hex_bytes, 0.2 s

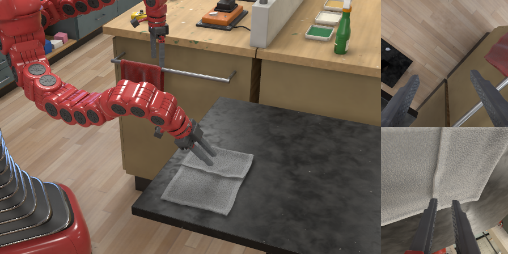R 58 885 1314, 58 80 18, 32 -42 85, 22. L -124 811 1864, 0 100 0, -38 0 92, 80. Camera 1702, 0 51 86, 100 0 0

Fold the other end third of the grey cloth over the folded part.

7F678A7D486380B7CFBA8800800800800800800000
